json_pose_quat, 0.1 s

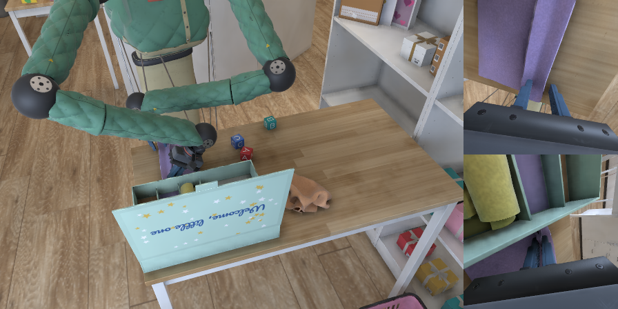R 575 -196 22, -10 -63 -77, -12 -76 64, 7. L 383 -187 19, 3 18 -98, -15 -97 -18, 34. Base. Camera 1492 -334 962, -68 28 -68, 41 91 -4
{"right": {"position": [0.575, -0.196, 0.022], "rotation": [0.340, 0.937, -0.074, -0.027], "gripper": 0.007}, "left": {"position": [0.383, -0.187, 0.019], "rotation": [0.090, -0.993, 0.078, -0.006], "gripper": 0.034}, "base": [0.000, 0.000, 0.000]}

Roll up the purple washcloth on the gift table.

{"right": {"position": [0.575, -0.198, 0.022], "rotation": [0.261, 0.962, -0.075, -0.022], "gripper": 0.008}, "left": {"position": [0.382, -0.188, 0.017], "rotation": [0.088, -0.993, 0.078, -0.006]}}
